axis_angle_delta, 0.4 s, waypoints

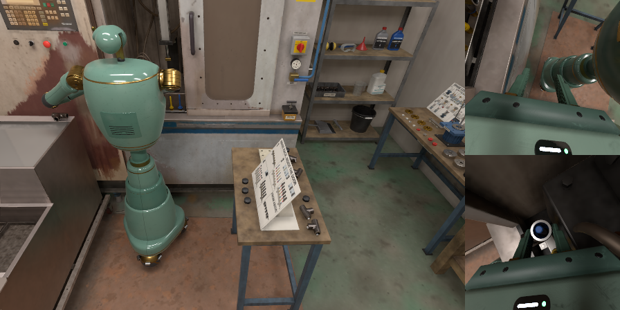R 552 137 1018, 14 54 -83, 96 -26 0, 38. L 268 129 1081, 2 -55 -83, -100 -4 -1, 51. Base. Camera -1433 -505 1991, 79 -5 -61, -3 -100 3

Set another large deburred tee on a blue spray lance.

right position: -0.1 0.0 0.1; rotation: -0.68 -0.73 0.01 0.4; gripper: 5.3
left position: 0.0 0.0 0.0; rotation: 0.20 0.21 -0.96 0.5
base: 0.0 0.0 0.0
